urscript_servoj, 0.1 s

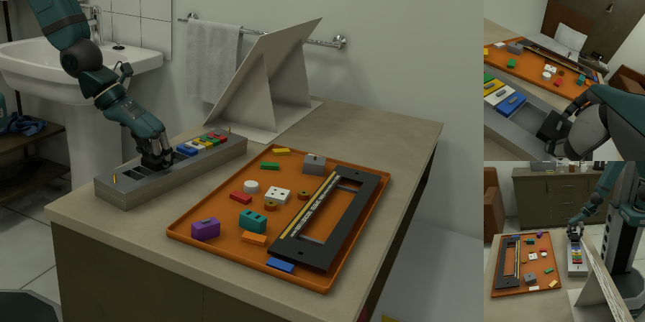R joints 78 20 134 -14 26, 184 -461 55, 28 -5 -96, -16 -99 1, 25, tips 17 18 125, 16 71 125, 7 45 63. Torso joints 559. Base. Camera -516 -1007 475, 81 41 -43, 47 -88 6
servoj([1.3673, 0.3445, 2.3304, -0.2417, 0.4573])
rq_move(188)
set_thumb([0.017, 0.018, 0.125])
set_index([0.016, 0.071, 0.125])
set_middle([0.007, 0.045, 0.063])
set_torso([0.559])
set_base([0.000, 0.000, 0.0000])

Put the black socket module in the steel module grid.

servoj([1.3691, 0.3514, 2.3356, -0.2545, 0.4553])
rq_move(228)
set_thumb([0.016, 0.044, 0.118])
set_index([0.018, 0.050, 0.119])
set_base([0.000, 0.000, 0.0003])
